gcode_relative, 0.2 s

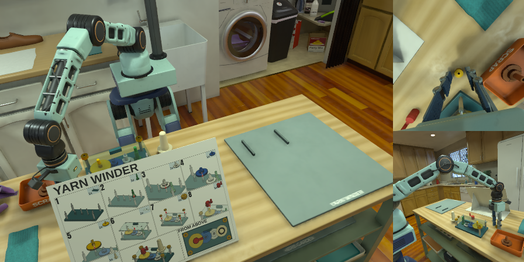R 563 -354 27, 0 0 -100, -56 -83 0, 42. Base. Camera 1270 -192 740, -74 28 -61, 39 92 -6

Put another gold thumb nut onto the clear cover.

G91 G1 X0.1 Y0.0 Z0.6 A0.0 B0.0 C0.0 S16.6
